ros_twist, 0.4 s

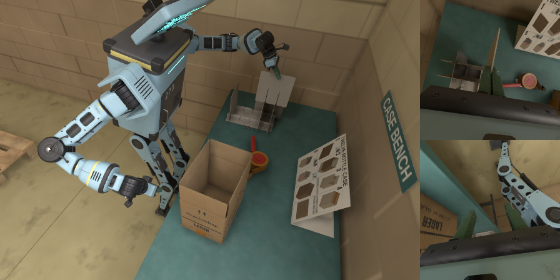R 140 -376 107, 5 57 -82, -100 9 0, 60. L 556 325 388, 54 1 -84, 0 -100 -1, 2. Base. Camera 554 -892 1070, -20 67 -72, 95 32 4

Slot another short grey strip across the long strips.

right_twist: {linear: {x: 0.000, y: 0.000, z: 0.000}, angular: {x: 0.00, y: 0.00, z: 0.00}}
right_gripper: {position: 0.060}
left_twist: {linear: {x: -0.001, y: -0.003, z: -0.100}, angular: {x: 0.00, y: 0.00, z: 0.00}}
left_gripper: {position: 0.000}
cmd_vel: {linear: {x: 0.000, y: 0.000}, angular: {z: 0.000}}
